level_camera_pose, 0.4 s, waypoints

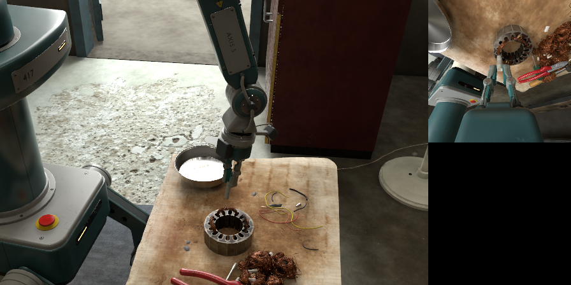R 48 698 834, -12 99 -9, 60 0 -80, 9. Camera 1233, 1 58 81, 100 -2 0
R512674458488599491560500420009

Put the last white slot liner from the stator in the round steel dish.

R499678495466592480551500414007
